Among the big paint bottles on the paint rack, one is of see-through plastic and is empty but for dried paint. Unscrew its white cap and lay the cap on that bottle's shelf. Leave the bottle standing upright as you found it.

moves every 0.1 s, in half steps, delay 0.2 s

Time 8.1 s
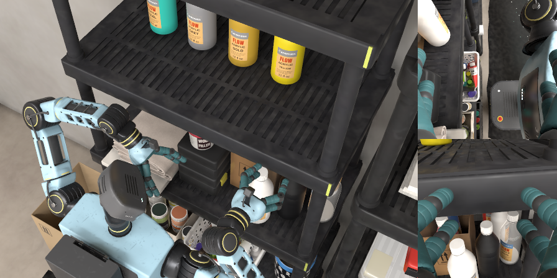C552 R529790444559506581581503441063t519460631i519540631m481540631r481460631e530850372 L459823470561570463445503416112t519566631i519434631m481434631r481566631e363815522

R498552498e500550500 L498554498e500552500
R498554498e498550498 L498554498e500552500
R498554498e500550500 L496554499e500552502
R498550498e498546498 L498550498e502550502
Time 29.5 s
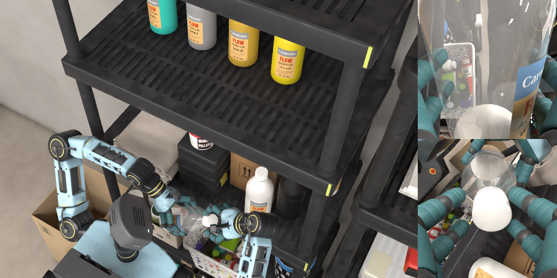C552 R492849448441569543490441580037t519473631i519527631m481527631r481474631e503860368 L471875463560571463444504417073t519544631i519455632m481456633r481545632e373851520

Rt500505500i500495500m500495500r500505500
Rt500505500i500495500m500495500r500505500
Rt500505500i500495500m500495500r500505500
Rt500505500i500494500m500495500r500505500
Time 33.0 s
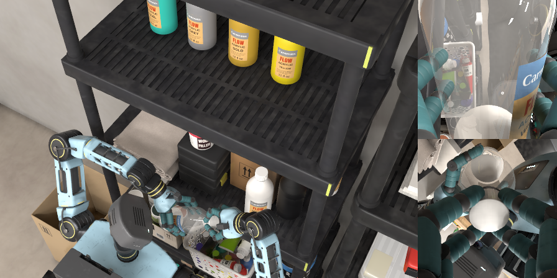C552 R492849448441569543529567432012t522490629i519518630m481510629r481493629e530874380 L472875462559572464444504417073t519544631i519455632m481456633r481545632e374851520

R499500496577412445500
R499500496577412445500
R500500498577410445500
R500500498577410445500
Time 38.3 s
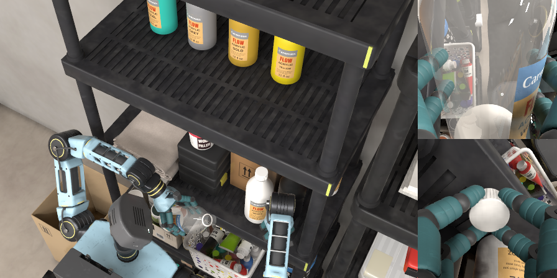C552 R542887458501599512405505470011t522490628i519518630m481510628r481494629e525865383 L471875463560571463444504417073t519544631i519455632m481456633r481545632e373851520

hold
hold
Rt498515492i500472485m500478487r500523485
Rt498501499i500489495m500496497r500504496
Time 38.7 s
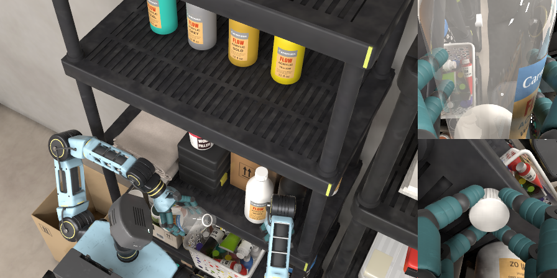C552 R542889458501599512405504470012t522490629i519518630m481510629r481493629e526866383 L471875463560571463444504417073t519544631i519455632m481456633r481545632e373851520

Rt497481502i500510501m500518502r500480502
Rt496475502i500518501m500526502r500472502
Rt497474502i500521502m500529503r500469502
Rt497482500i500514501m500517501r500472500
Rt498490499i500506500m500506500r500477499
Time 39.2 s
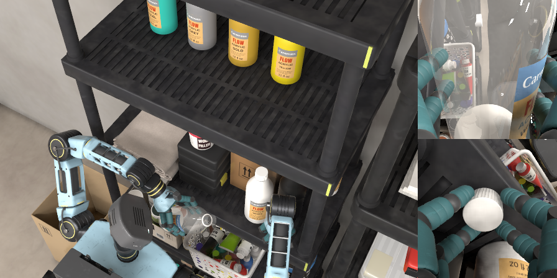C552 R542889458501599512405504470042t520469631i519527631m481526630r481478630e526866383 L471875463560571463444504417073t519544631i519455632m481456633r481545632e373851520

Rt497496499i500501500r500482499
R498498500t498509500i500486498m500486498r500513499
R498488498t500525497i500467491m500467491r500540492
R498474498t501505501i500501500m500502501r500505501
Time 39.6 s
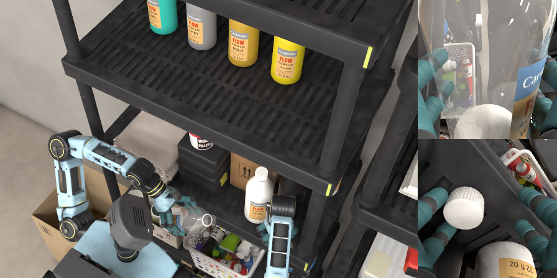C552 R542890458501599512405504470065t518456630i519537631m481536631r481454630e526866383 L471875463560571463444504417073t519544631i519455632m481456633r481545632e373851520

R498464498t501499501m500511502r500494501 Li500551485
R493456497502498498500i500519503r500483503
R487450496505498493500t500497500
R469444487515492483500t500496500i500507500m500507500r500494500
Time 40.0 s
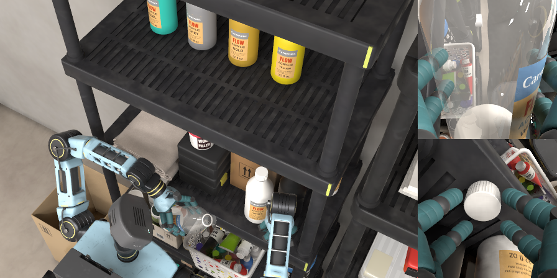C552 R542884458501599512405505469051t519465631i519532631m481532631r481467631e524863384 L471875463560571463444504417073t519544631i519455632m481456633r481545632e373851520

R447440475527484469500
R422434462535476457500t500496500i500505500m500505500r500496500
R403426449539472446500
R393420441538470440500
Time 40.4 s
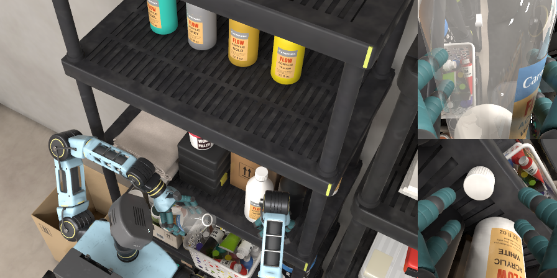C552 R537875456512597523408520465061t519461631i519538631m481538631r481462631e520864378 L471875463560571463444504417073t519544631i519455632m481456633r481545632e373851520

R388418435535470437500e472532448
R386420432528468434500
R384424432525468428500
R381432439520464421500
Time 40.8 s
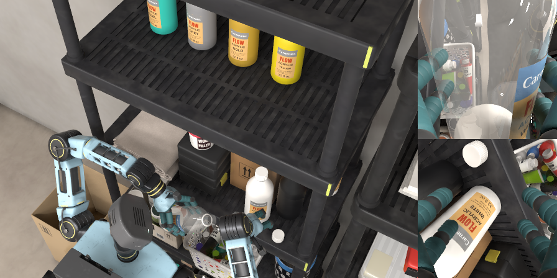C552 R519860446539579547430559459065t519460631i519540631m481540631r481460631e515870367 L471875463560571463444504417073t519544631i519455632m481456633r481545632e374851520

R378442447514462412500
R382460469502460402500
R393486495493462396500
R413514524481468400500
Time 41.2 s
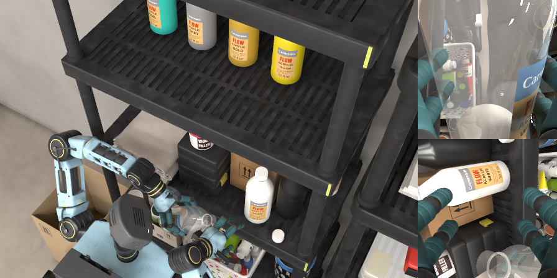C552 R499848437559548565476587457065t519460631i519540631m481541631r481460631e507872361 L471875463560571463444504417073t519544631i519455632m481456633r481545632e374851520

R438538548476476413500
R466546557476484435500
R490542557483492463500e499484508
R504530546
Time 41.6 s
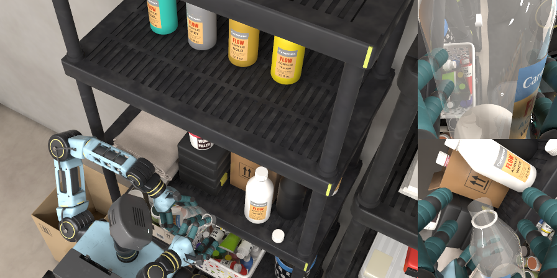C552 R485849442566519573534579448065t519460631i519540631m481541631r481460631e503872359 L471875463560571463444504417073t519544631i519455632m481456633r481545632e374851520

R508520531
R503512518
R501506506500498500500
hold
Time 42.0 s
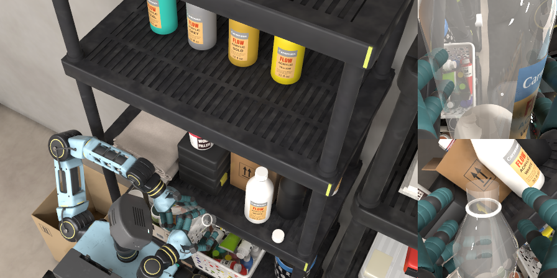C552 R486854449566516573544571445065t519460631i519540631m481541631r481460631e503870360 L471875463560571463444504417073t519544631i519455632m481456633r481545632e374851520

hold
hold
hold
R496498501
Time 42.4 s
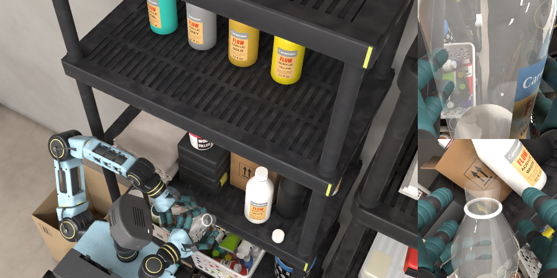C552 R486854450566516574544571445065t519460631i519540631m481541631r481460631e503870360 L471875463560571463444504417073t519544631i519455632m481456633r481545632e374851520

R494498501500500498500t500505500i500495500m500496500r500505500
R494498501
Rt500505500i500495500m500496500r500505500
Rt500505500i500495500m500495500r500505500
Rt500505500i500495500m500495500r500505500
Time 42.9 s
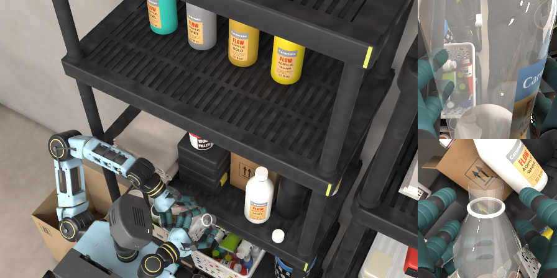C552 R486854450566515573545571445056t519465631i519536631m481537631r481464631e502869360 L471875463560571463444504417073t519544631i519455632m481456633r481545632e374851520

Rt500505500i500495500m500495500r500505500
Rt500505500i500495500m500495500r500500499
Rt500505500i500495500m500500499r500499500
Rt500505500i500495500
Rt500505500i500495500
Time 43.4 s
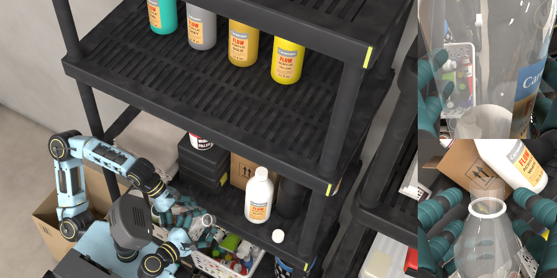C552 R486854450566515574545571445044t519471631i519531631m481534632r481466631e502869360 L471875463560571463444504417073t519544631i519455632m481456633r481545632e374851520

Rt500505500i500495500
Rt500505500i500495500
Rt500505500i500495500
Rt499500500i500495500
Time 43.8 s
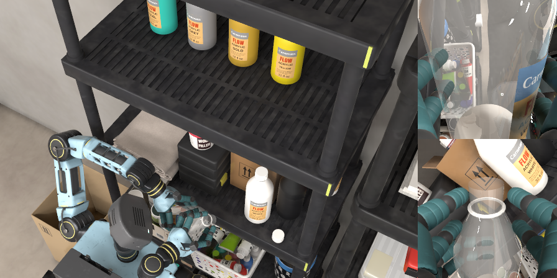C552 R486854450566515574545571445033t519476631i519525631m481534631r481465631e502869360 L471875463560571463444504417073t519544631i519455632m481456633r481545632e374851520

Rt500499500i500495500
Rt500507498i500492498m500491500r500509499
Rt500514495i500484494m500481497r500519496
Rt500519493i500477490m500474494r500527493
Rr500525493
Rr500523494
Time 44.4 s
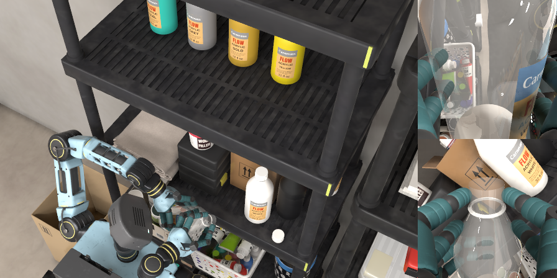C552 R486854450566515573545571445025t518479630i519521631m481532631r481468631e502869360 L471875463560571463444504417073t519544631i519455632m481456633r481545632e374851520

Rt500511497i500484495m500483497r500515497 Lt500475498i500540492m500539492r500460492
Lt500492501i500514500m500514500r500486500
Ri500484494m500483496 Lt500501500i500499500m500499500r500501500
Lt500503500i500497500m500497500r500503500
Lt500504499i500496500m500496500r500504500
Lt500518500i500483500m500482500r500517500
Lt500522498i500479498m500478498r500522498
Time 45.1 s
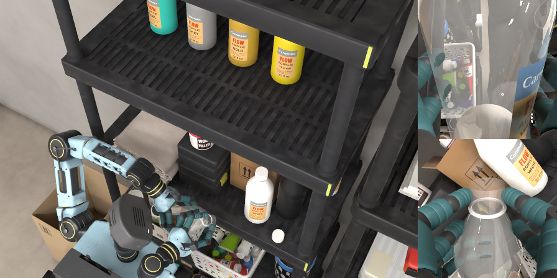C552 R486854450566515573545571445026t518479631i519521631m481532631r481468631e502869360 L471875463560571463444504417081t518548631i519451632m481452632r481549632e373851520

Rt500513495i500482493m500480495r500518496 Lt500515499i500485498m500484498r500516498
R498500498500500500500t500515495i500480492m500477494r500520495 Lt500504500i500494499m500494499r500506499
Rt500516494i500477490m500475493r500523494
L496500499m500501500
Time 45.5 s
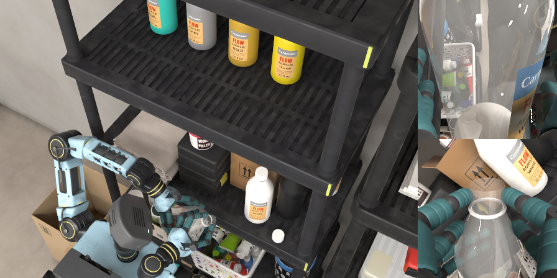C552 R486854450566515573545570445025t518479631i519521631m481532631r481469631e502869360 L471875463560571463444504417112t518567631i519433631m481433631r481567631e374851520

L487488505t500499500i500501500r500499500
L474472513
L456450525498498498500
L443438531
L442438529
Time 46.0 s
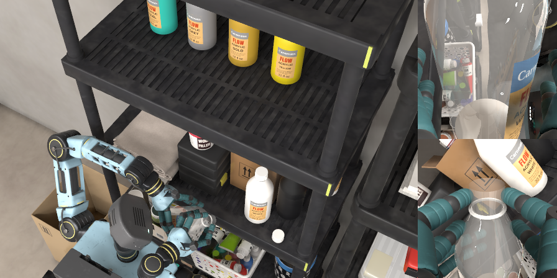C552 R486854450566515573545570445025t518479630i519521631m481532631r481469631e502869360 L469872464560571463444504417112t518566631i519434631m481434631r481566631e370852521

L453452523498498500500e467506500
L472472513
R500502498 L487488505
hold
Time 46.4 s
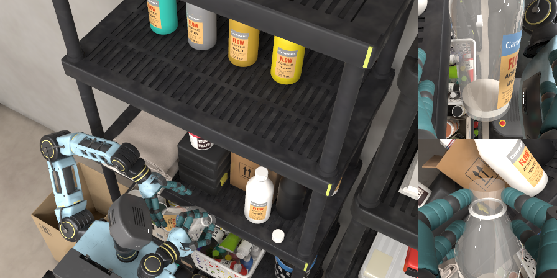C552 R486854450566515573545570445025t518479630i519521631m481532631r481469631e502869360 L460861469561570463445503416112t518566631i519434631m481434631r481566631e364854522

hold
hold
R502494498497496494500
R506488497491494483500
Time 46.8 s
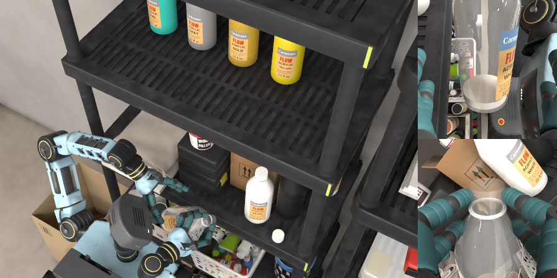C552 R486854450566515573545570445025t518479630i519521631m481532631r481469631e502869360 L459860470561570463445503416112t518566631i519434631m481434631r481566631e364854522

R512476498482488467500
R520464496474482450500
R528452495467476433500
R534444496463476419500
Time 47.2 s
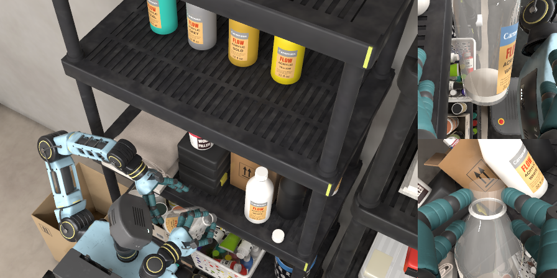C552 R487851450564513576556559442025t518479630i519521631m481532631r481469631e507871362 L459860470561570463445503416112t518566631i519434631m481434631r481566631e364854522

R536438497463476411500
R535434500466478407500
R537430503472480404500
R542428508480482402500
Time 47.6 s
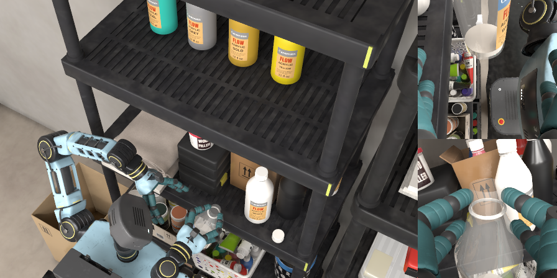C552 R493840450555502583582512445025t518480630i519521631m481532631r481469631e518876366 L459860470561570463445503416112t518566631i519434631m481434631r481566631e364854522

R548424517488482401500
R555424524498482401500
R567424530507484405500
R576430535514488414500
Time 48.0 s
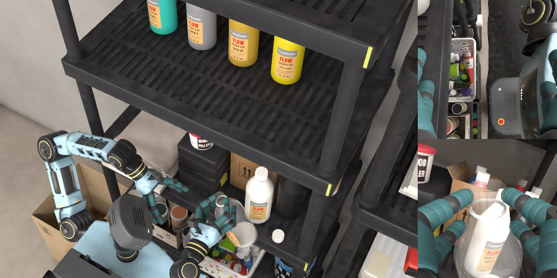C552 R500827453541485590579456457025t518480630i519521631m481532631r481469631e529885372 L459860470561570463445503416112t518566631i519434631m481434631r481566631e364854522

R580444536517496430500
R580460534516504446500
R575476531514508465500
R568486526510512478500
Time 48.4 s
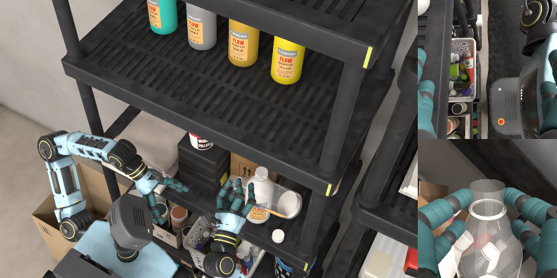C552 R514815459523464590552426457025t518480630i519521631m481531631r481469631e537896380 L459860470561570463445503416112t518566631i519434631m481434631r481566631e364854522

R565494522508514488500
R563498519506514497500
R560500517505514503500t501515495i499477490m499477493r499522494
R558500518504512509500i499477490m499477493r499522494
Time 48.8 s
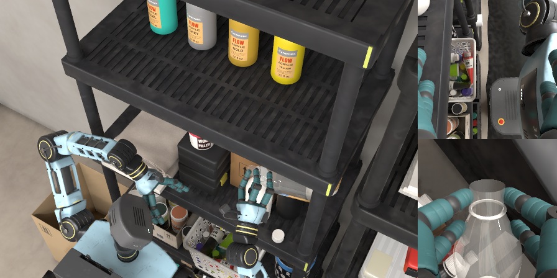C552 R526812464523456587539423450025t518480630i519521631m481531630r481469631e539900382 L459860470561570463445503416112t518566631i519434631m481434631r481566631e364854522

R558502518505512515500i499477490m499477493r499523494
R560502517504512522500i499477490m499477494r499523494
R561502519505512528500i499477490m499477494r499523494
R559502520508512531500i499477490m499477494r499523494
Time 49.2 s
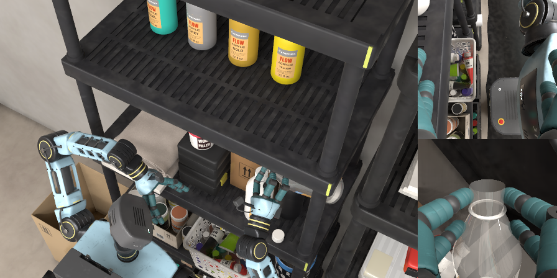C552 R538812467533456584541427445025t519480630i519521631m481531630r481469631e539899382 L459860470561570463445503416112t518566631i519434631m481434631r481566631e364854522

R557502520508512533500i499477490m499477494r499523494
R557504520509512535500i499477490m499477494r499523494
R557506520511512537500i499477490m499477494r499523494
R557508522511514537500i499477490m499477494r499523494
